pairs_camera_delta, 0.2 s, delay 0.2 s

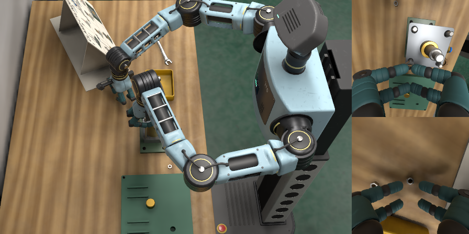R -207 -79 1750, -5 54 84, -51 -74 44, 23, tips 19 -19 109, 19 21 109, -19 21 109, -19 -20 109. L -97 21 1509, -5 54 84, 99 -11 13, 3, tips 19 9 108, 19 -11 109, -19 -6 107, -19 6 107. Base. Camera 1447, 5 -54 -84

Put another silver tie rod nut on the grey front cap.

R: position x=+1 y=+2 z=+5 grip=-10 thumb thumb_x=+0 thumb_y=+4 thumb_z=+0 index index_x=+0 index_y=-6 index_z=+0 middle middle_x=+0 middle_y=-6 middle_z=+0 ring ring_x=+0 ring_y=+6 ring_z=+0 | L: position x=+0 y=+1 z=+3 rotation rx=+0.1 ry=+0.1 rz=+0.0 grip=-3 thumb thumb_x=+0 thumb_y=-3 thumb_z=-2 index index_x=+0 index_y=+9 index_z=-7 middle middle_x=+0 middle_y=+5 middle_z=-3 ring ring_x=+0 ring_y=-5 ring_z=-3 | base forward=+0 left=+0 turn_left=+0.0
